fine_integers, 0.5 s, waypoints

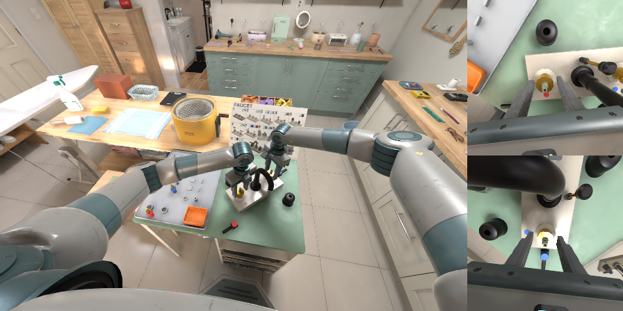R 661 -86 80, 0 0 -100, 77 64 0, 54. L 534 54 79, 0 0 -100, 72 -69 0, 54. Base. Head 10 48. Camera 135 14 777, 66 12 -75, 17 -98 0
66103,-8555,7988,-13372,-28419,21,5399,53363,5395,7854,-28855,-12365,-34,5384,0,0,0,1752,8380

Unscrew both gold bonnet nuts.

66155,-8550,7982,-27760,-14722,-62,5399,53360,5416,7948,-30525,7319,46,5384,-4,3,-1,1746,8379
